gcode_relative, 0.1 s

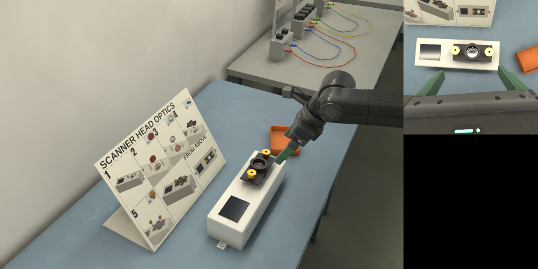R 592 73 1020, 43 12 -89, 26 -97 0, 110. Base. Camera 287 805 1666, 50 -61 -62, -79 -62 -3

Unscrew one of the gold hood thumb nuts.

G91 G1 X0.0 Y0.1 Z-6.4
